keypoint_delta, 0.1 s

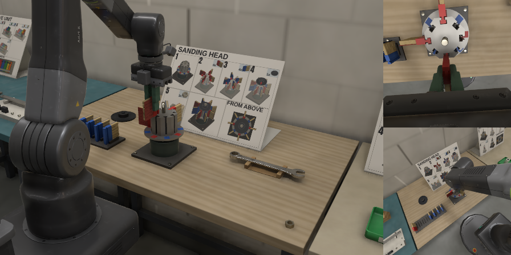R -109 423 1059, 0 100 0, 85 0 -53, 11. Base. Camera 603, 0 42 91, 100 -1 0

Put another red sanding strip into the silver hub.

R500501499509501495490501506 B500500500
